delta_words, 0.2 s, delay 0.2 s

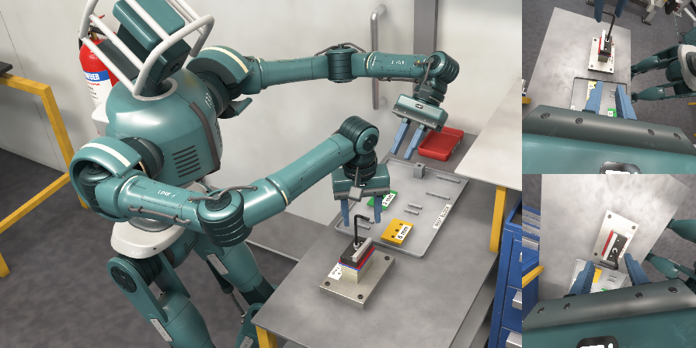R 98 923 1035, 0 100 0, -100 0 -2, 54. L 212 895 1215, -51 70 -50, -76 -10 64, 24. Base. Camera 1117, -7 60 80, 99 12 0

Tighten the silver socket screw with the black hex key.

R ccw 46 close 54 B500500500
